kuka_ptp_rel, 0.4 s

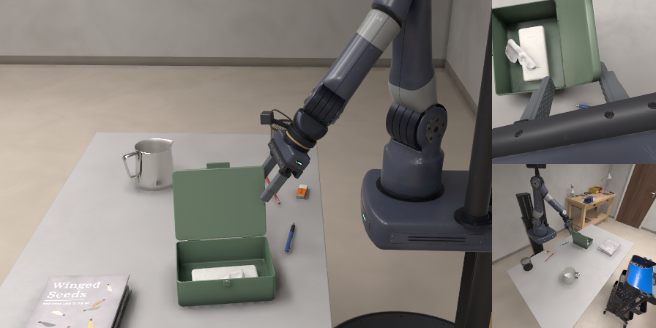R joints -38 15 118 -48 23 62, 414 197 171, 56 7 -82, 28 -95 11, 56. Torso joints 455. Camera 368 1576 887, 5 -90 -43, -100 -6 -1

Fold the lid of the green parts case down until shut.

PTP_REL {A1 -7.62, A2 2.84, A3 -4.29, A4 -0.57, A5 5.18, A6 -7.95}
